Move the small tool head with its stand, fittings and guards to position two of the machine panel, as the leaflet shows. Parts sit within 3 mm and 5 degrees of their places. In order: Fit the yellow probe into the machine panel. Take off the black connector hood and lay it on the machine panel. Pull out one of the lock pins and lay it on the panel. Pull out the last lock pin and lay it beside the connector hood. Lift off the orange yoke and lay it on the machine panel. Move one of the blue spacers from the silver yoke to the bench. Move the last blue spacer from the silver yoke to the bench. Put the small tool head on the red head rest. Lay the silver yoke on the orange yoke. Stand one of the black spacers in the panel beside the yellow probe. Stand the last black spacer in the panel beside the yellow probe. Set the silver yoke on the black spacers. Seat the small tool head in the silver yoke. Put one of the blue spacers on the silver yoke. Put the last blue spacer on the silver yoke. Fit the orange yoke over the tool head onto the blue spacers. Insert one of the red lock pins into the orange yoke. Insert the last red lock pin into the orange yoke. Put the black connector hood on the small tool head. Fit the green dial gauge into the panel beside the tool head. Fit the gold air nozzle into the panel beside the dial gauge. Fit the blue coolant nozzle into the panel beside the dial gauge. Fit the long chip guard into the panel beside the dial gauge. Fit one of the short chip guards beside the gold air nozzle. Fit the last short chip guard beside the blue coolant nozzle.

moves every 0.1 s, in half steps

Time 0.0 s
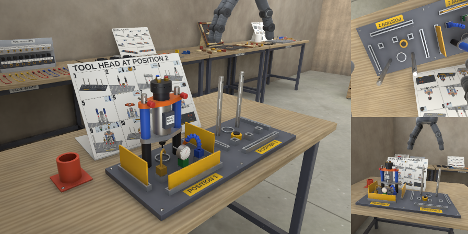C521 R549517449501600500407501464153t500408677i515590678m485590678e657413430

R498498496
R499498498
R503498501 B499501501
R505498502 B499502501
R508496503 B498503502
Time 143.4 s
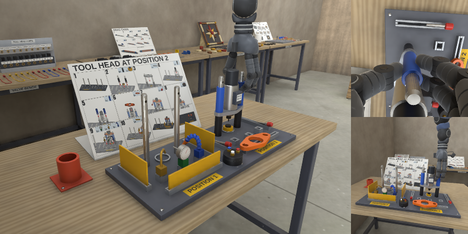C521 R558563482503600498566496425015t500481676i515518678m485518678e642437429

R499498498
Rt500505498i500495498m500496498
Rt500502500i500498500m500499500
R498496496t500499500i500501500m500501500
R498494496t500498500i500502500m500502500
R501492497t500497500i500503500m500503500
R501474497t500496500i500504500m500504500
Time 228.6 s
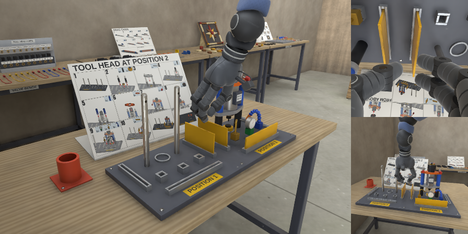C521 R523571436471591528425497434018t500479677i515520678m485519678e648458433

R475552498
R491554500501500502500
R499548498
R502528495
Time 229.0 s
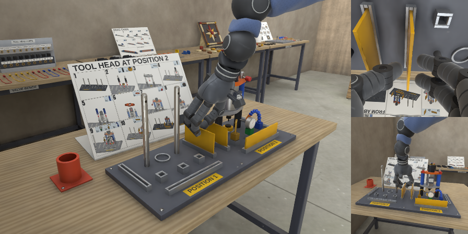C521 R519582436470591529425496434018t500479677i515520678m485519678e644464434

R500508496
R498498496
hold
Rt500504500i500496500m500496500
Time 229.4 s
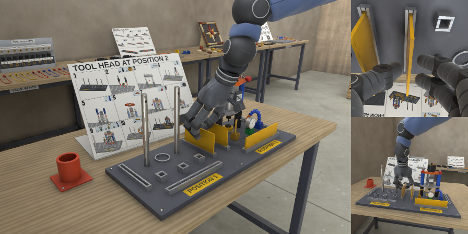C521 R519584436470591529425496434018t500479677i515520678m485519678e644466434

R499500498t500505500i500495500
Rt500505500i500495500m500495500
Rt500505500i500495500m500495500
Rt500505500i500495500m500495500
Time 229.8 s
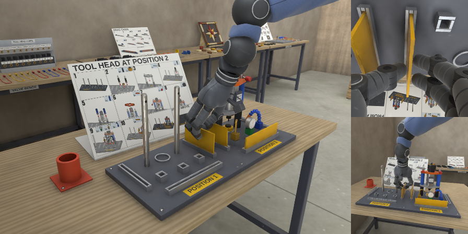C521 R519584436470591529425496434006t500486677i515514678m485513678e644466434

Rt500505500i500495500m500495500
R500498496t500505500i500494500m500495500
Rt500502499i500499499m500499499
Rt500504497i500497498m500497498
R499496498t500507496i500495497m500495497
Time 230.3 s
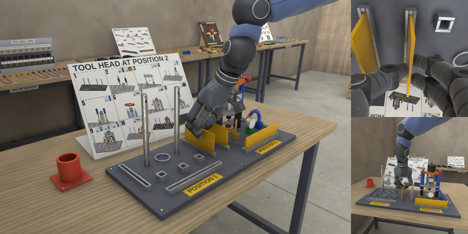C521 R519584436470591529425496434001t500488677i515511678m485512678e644466434

R499478498t500508497
R498458496e505478498
R500446496t500507497m500495498e509466496
R505440496
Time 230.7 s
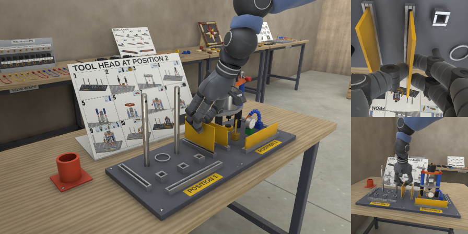C521 R519578435469591529425496433000t500489676i515511678m485511678e645461433

R519424494502502499500
R537410490
R565404488500500500500e582456478
R588406491e607458469
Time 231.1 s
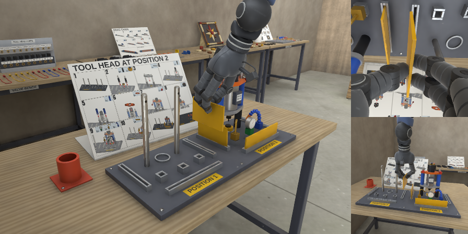C521 R527561434469590530425496434000t500489676i515511678m485511678e655453430

R607420500e625472461
R617440511e635492455
R623460524e641510448
R627478535e640528441
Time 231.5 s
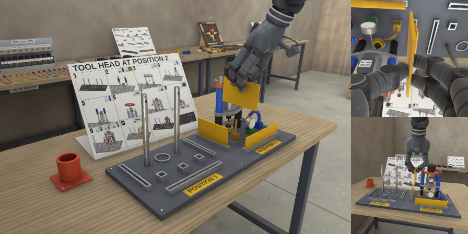C521 R551548436469590530425496434000t500489676i515511678m485511678e682449421

R624498547e631540439
R616514558499500498500e620546440
R603530568498500496500e593546449
R593546579496500495500e568542461
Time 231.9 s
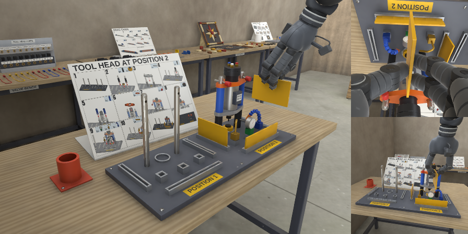C521 R575550448470591528425496434000t500489676i515511678m485511678e706457409

R573558590495502494500e535532480
R550566596495502494500e503526501
R520570598496500495500e476520520
R495572596e455512531
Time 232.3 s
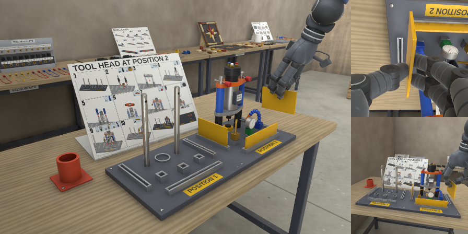C521 R587565468473593524425495434000t500489676i515511678m485511678e708463409

R467564587e436510542
R446552570
R443532548
R452520526502500499500
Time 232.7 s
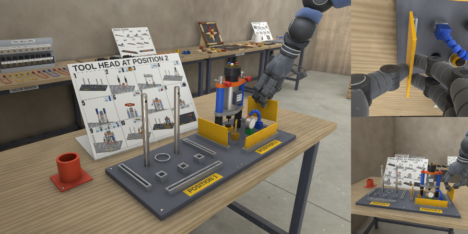C521 R579577484474594523425495434000t500489676i515511678m485511678e695464417

R471506509
hold
hold
hold
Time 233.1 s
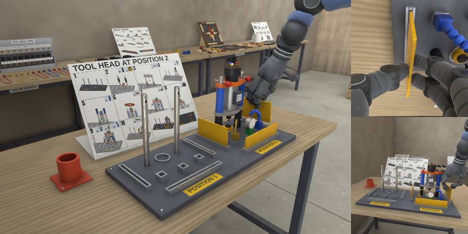C521 R575578486474594523425496434000t500489676i515511678m485511678e691465419

hold
hold
R497506499499500503500
R498514501497498503500
